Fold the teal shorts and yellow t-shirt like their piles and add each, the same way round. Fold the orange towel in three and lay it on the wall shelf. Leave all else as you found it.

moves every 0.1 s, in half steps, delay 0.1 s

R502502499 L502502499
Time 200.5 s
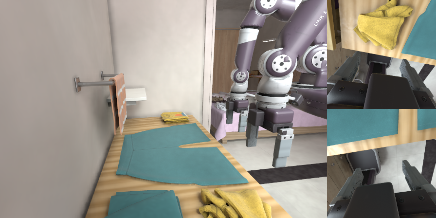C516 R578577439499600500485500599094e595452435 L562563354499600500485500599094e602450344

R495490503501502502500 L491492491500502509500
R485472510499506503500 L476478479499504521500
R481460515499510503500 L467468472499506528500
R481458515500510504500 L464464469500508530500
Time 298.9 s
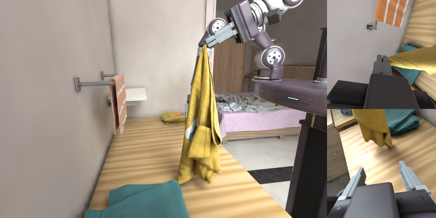C516 R533565436484558420402500520080e563466480 L529490382412547502547588507002e638426378

hold
hold
hold
hold
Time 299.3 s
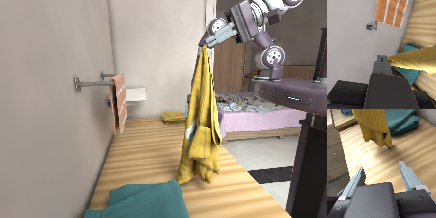C516 R533565436484558420402500520080e563466480 L529490382412547502547588507002e638426378

hold
hold
hold
hold
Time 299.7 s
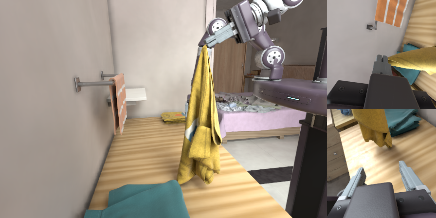C516 R533565436484558420402500520080e563466480 L529490382412547502547588507002e638426378

hold
hold
hold
hold
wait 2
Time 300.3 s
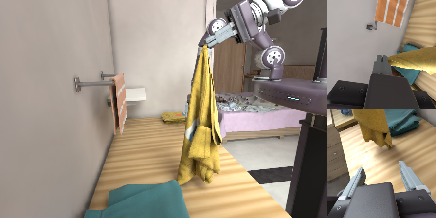C516 R533565436484558420402500520080e563466480 L529490382412547502547588507002e638426378

hold
hold
hold
hold
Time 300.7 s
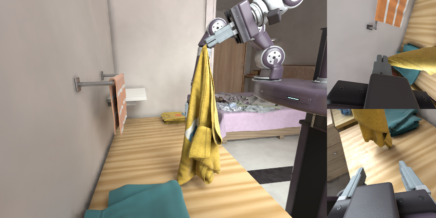C516 R533565436484558420402500520080e563466480 L529490382412547502547588507002e638426378

hold
hold
hold
hold
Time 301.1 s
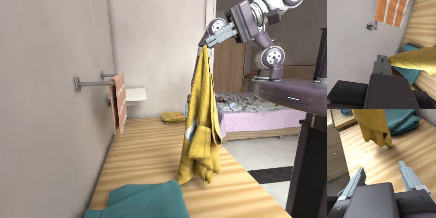C516 R533565436484558420402500520080e563466480 L529490382412547502547588507002e638426378

hold
hold
hold
hold
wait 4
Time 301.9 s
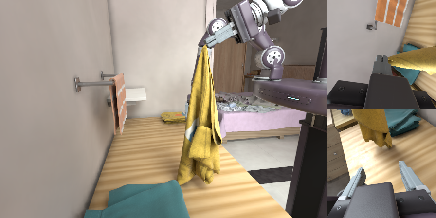C516 R533565436484558420402500520080e563466480 L529490382412547502547588507002e638426378

hold
hold
hold
hold
hold
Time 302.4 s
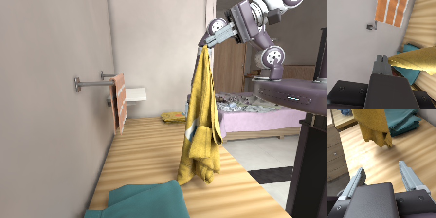C516 R533565436484558420402500520080e563466480 L529490382412547502547588507002e638426378

hold
hold
hold
hold
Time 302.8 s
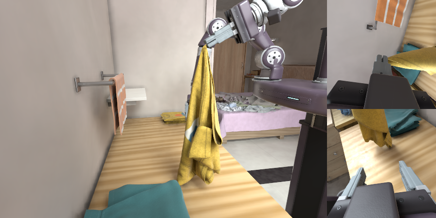C516 R533565436484558420402500520080e563466480 L529490382412547502547588507002e638426378

hold
hold
hold
hold
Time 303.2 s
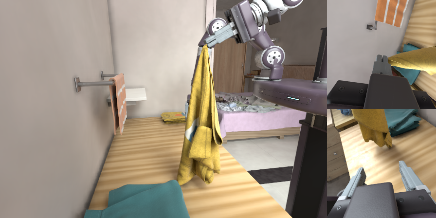C516 R533565436484558420402500520080e563466480 L529490382412547502547588507002e638426378

hold
hold
hold
hold
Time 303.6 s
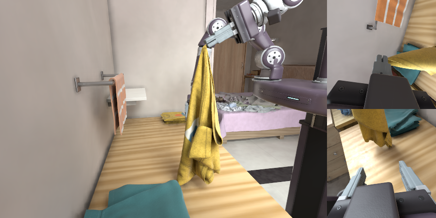C516 R533565436484558420402500520080e563466480 L529490382412547502547588507002e638426378

hold
hold
hold
hold
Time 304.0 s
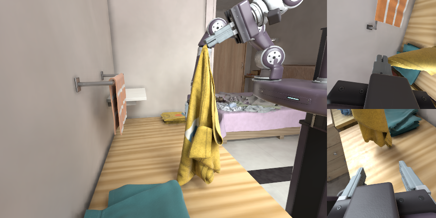C516 R533565436484558420402500520080e563466480 L529490382412547502547588507002e638426378

hold
hold
hold
hold
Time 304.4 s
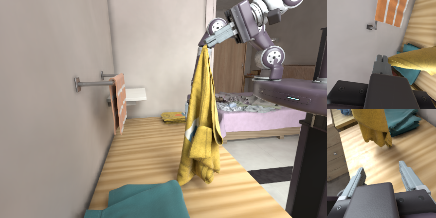C516 R533565436484558420402500520080e563466480 L529490382412547502547588507002e638426378

hold
hold
hold
hold
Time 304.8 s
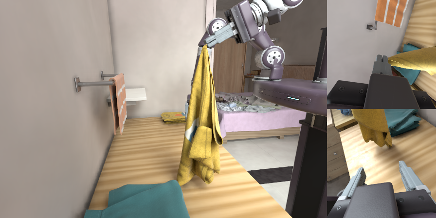C516 R533565436484558420402500520080e563466480 L529490382412547502547588507002e638426378

hold
hold
hold
hold
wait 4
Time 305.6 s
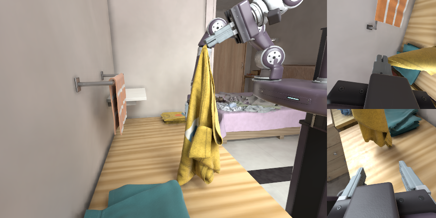C516 R533565436484558420402500520080e563466480 L529490382412547502547588507002e638426378

hold
hold
hold
hold
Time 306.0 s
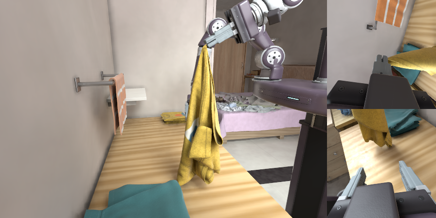C516 R533565436484558420402500520080e563466480 L529490382412547502547588507002e638426378

hold
hold
hold
hold
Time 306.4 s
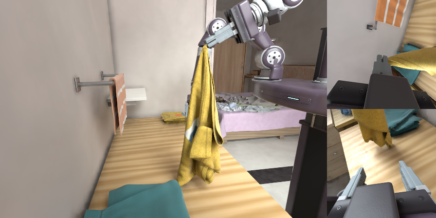C516 R533565436484558420402500520080e563466480 L529490382412547502547588507002e638426378

hold
hold
hold
hold
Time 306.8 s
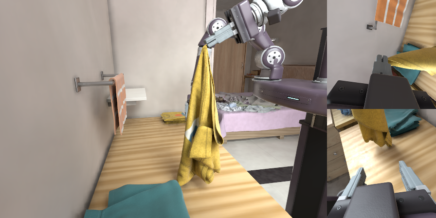C516 R533565436484558420402500520080e563466480 L529490382412547502547588507002e638426378

hold
hold
hold
L500500500503500501500
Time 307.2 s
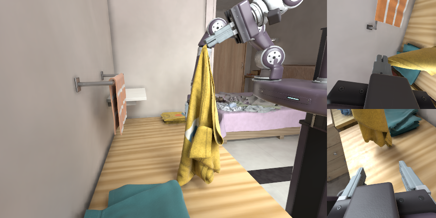C516 R533565436484558420402500520080e563466480 L529490382412547502547588507002e638426378

R502500504509506495500 L497498504511496499500
R502500508519514493500 L492498506520490499500
R503500510520516492500 L490498507524488499500
R503500510520516492500 L491496509526488498500
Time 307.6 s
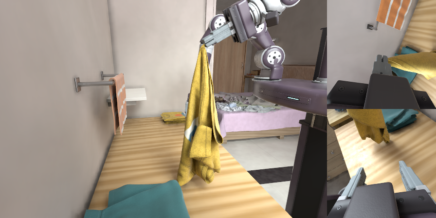C516 R534564437480566428404502528080e566461478 L527489383412548503547586521002e636426379

R502500508522516491500 L491496509526488498500
R503500510521514489500 L491496509526488498500
R503498510521514489500 L491496509526488498500
R503498510522516491500 L491496509526488498500
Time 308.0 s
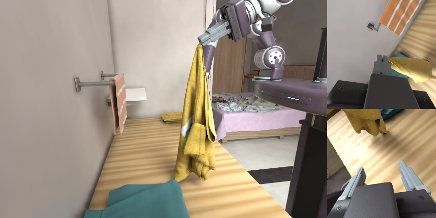C516 R534564439478578442408504539080e570454473 L524488385413549504546578542002e635426379

R503500510522516491500 L491496509526486498500
R503500510522514491500 L493496508526486498500
R503498510522514491500 L491496509524488499500
R506498511522516491500 L491498509524488499500
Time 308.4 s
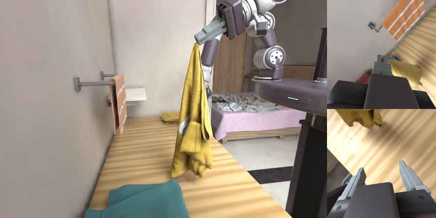C516 R534563442478588458414502551080e574449468 L522487387413549505542568561002e633426379

R506498511521516489500 L491498509526488498500
R503498510520516490500 L489496510526488498500
R499500507514518493500 L488496511526488498500
R497500504508522494500 L487500514528488497500
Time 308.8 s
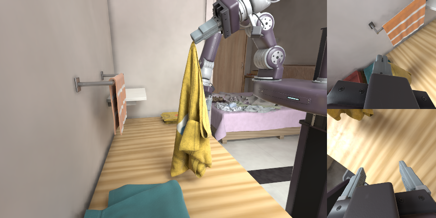C516 R535562444480594473421501562080e574445464 L519486389413549506536553576000e631427379

R496500502505524493500 L488502515528486497500
R502502499500498500500 L502502499498500501500
R504504498497488504500
hold
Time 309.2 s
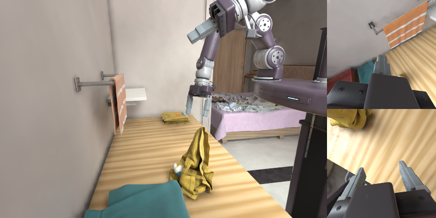C516 R534562444480595475424501565080e574444463 L518486389413550507534549580000e630427379

hold
hold
R500502500
hold
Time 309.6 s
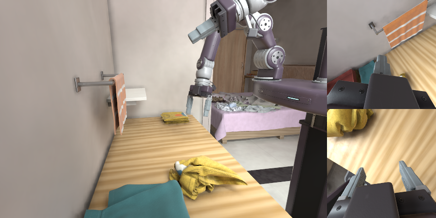C516 R534562444480595475424501565080e574444463 L518486389413550507535550580000e630427379

hold
hold
hold
hold
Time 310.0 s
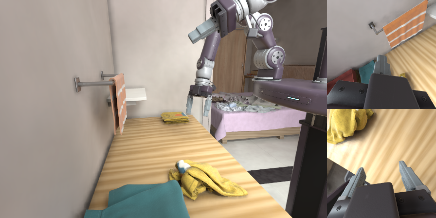C516 R534562444480595475424501565080e574444463 L519486389413550507535550580000e630427379

hold
hold
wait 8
R500502496504502498480 L512528485493504490540e502512499
R497502490508506494500 L520552469487506480540e502520495
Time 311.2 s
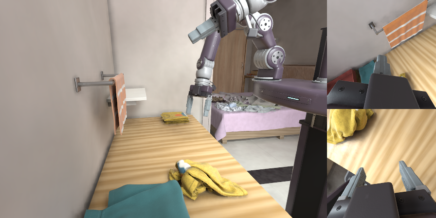C516 R534561444480595476424501566072e574444462 L519488388415552506537550578006e630428379

R495504487510506493500 L524560463486508478540e495516496
R493504486509506495500e494500488 L525562462486508478523e479492495
R495504487508506494500 L524564463485508476500
R495502487508506494500 L524562463484508477500
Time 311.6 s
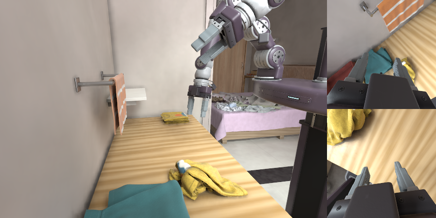C516 R533562441484597483428500569060e572444458 L524501380426567504550551570060e627428378

R495504487508506494500 L524564460484508477500
R495502487509506495500 L524562460484508477500
R496502488511508494500 L527562461484508477500
R494502489510508493500 L525562462484506477500
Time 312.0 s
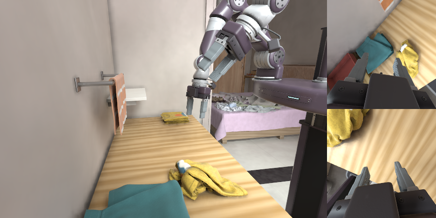C516 R532562438488599491431498572060e571445454 L529514372439579500563549560060e620428377

R496504488508506494500 L524562460484506477500
R495504487508504494500 L525560462484508477500
R493506486506500495500 L526558473488510477500
R490508485503494496500 L526554484495512478500
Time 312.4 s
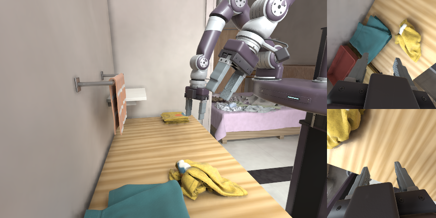C516 R530562434493600497432497574060e570448450 L535528364455589495576541550060e613430375

R489510483501490497500 L526554489500512478500
R489510483501488497500 L528556488500514478500
R489508483502488499500 L528556488500514478500
R490510485501490497500 L526554489500514478500
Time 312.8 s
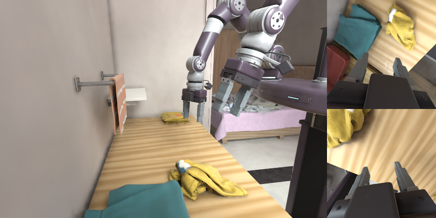C516 R527564431495600498426498567060e568451448 L541540362471596499587527541060e605434372

R489510483501490497500 L526554489498514479500
R489510483501490497500 L527554491498514479500
R489510483501490497500 L528554490499514476500
R489510483501490497500 L528552488499512476500
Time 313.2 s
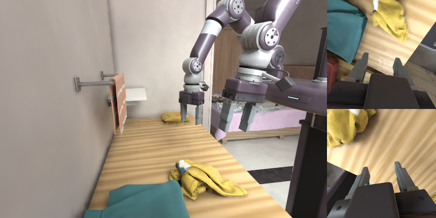C516 R525566427498600499422499562060e566455445 L546550360486599500594513532060e596440369

R487510484503490496500 L527552486498512479500
R490508485503490496500 L526550489499514480500
R495506491 L515532494500508487500
L506510499
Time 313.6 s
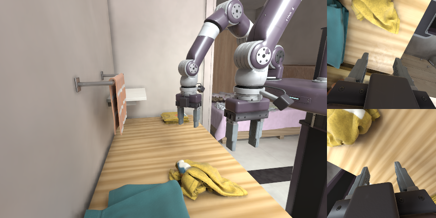C516 R522567424501600500418500557060e564459443 L550560357501600501597499524060e589447367

hold
R503500501
hold
hold
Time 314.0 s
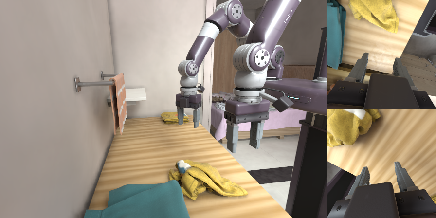C516 R522567424500600500418500557060e564459443 L550560357501600500597499524060e589446367

R500500500
hold
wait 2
R493510495498488505500 L486514503499502503500
R484518486498476510500 L469528505498504505500
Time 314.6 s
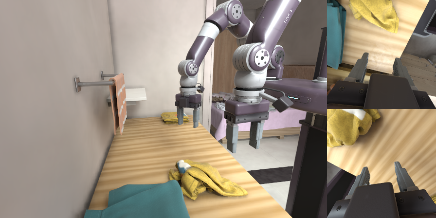C516 R522567424500600500417500556060e564459443 L550560357500600500597500524060e588447367

R480524483498470510500 L461532507498504505500
R480524483500470509500 L463530508498504505500
R478522484498472510500 L463530508499502507500
R480522483498472510500 L463530508499502507500
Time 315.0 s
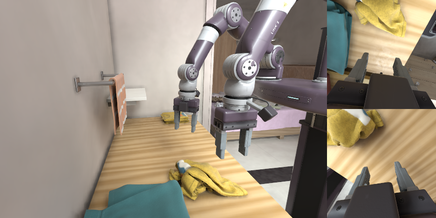C516 R517572420493600499407494537060e562464441 L541566359497600499598503521060e582454367

R480522483498472510500 L463530508499504507500
R482524482498472510500 L464530505499504507500
R482522482498472510500 L464530505499504507500
R482522482498472510500 L463530508499504507500
